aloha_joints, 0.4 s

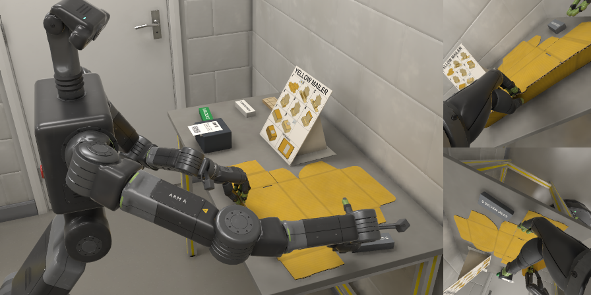R joints 67 37 -67 41 117 -72 96, 627 -252 921, 25 96 -14, -4 -14 -99, 96, tips 15 -12 123, 21 106 124, 4 106 125, -13 107 121, -28 104 102. L joints 27 15 -59 114 -15 -89 61, 429 16 855, 24 1 -97, -97 -3 -24, 0, tips 15 -38 124, 20 -50 125, 6 -50 125, -13 -49 122, -28 -49 109. Torso joints 327. Base. Camera 20 -1186 1802, 24 82 -51, 95 -30 -3
[0.468, 0.260, -1.035, 1.985, -0.264, -1.559, 1.060, 0.00, 0.015, -0.038, 0.124, 0.020, -0.050, 0.125, 0.006, -0.050, 0.125, -0.013, -0.049, 0.122, -0.028, -0.049, 0.109, 1.175, 0.654, -1.163, 0.723, 2.034, -1.264, 1.668, 1.00, 0.015, -0.012, 0.123, 0.021, 0.106, 0.124, 0.004, 0.106, 0.125, -0.013, 0.107, 0.121, -0.028, 0.104, 0.102, 0.327, 0.000, 0.000, 0.000]

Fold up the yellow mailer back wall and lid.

[0.443, 0.279, -1.075, 2.082, -0.306, -1.616, 1.076, 0.00, 0.019, -0.069, 0.107, 0.019, -0.033, 0.117, 0.005, -0.041, 0.121, -0.012, -0.043, 0.119, -0.028, -0.049, 0.109, 1.175, 0.655, -1.163, 0.725, 2.034, -1.264, 1.669, 1.00, 0.015, -0.012, 0.123, 0.021, 0.106, 0.124, 0.004, 0.106, 0.125, -0.013, 0.107, 0.122, -0.028, 0.105, 0.103, 0.327, 0.000, 0.000, 0.000]
